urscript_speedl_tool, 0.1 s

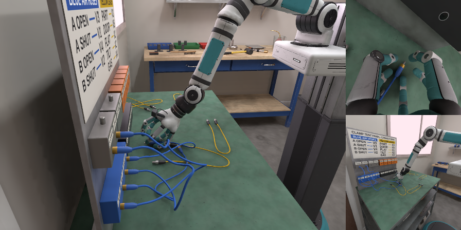R -85 487 767, -67 74 -3, 18 21 96, 52, tips 0 -33 147, 31 -10 146, 19 26 147, -22 29 147, -35 -11 147. Base. Camera 520, 0 45 90, 100 -1 0

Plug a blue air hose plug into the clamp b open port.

speedl(in_tool([0.000, 0.000, 0.000, 0.00, 0.00, 0.00]), a=5)
rq_move(172)
set_thumb([0.000, 0.000, 0.000])
set_index([0.000, 0.000, 0.000])
set_middle([0.000, 0.000, 0.000])
set_ring([0.011, -0.005, -0.006])
set_little([0.013, 0.000, -0.009])
set_base([0.000, 0.000, 0.00])
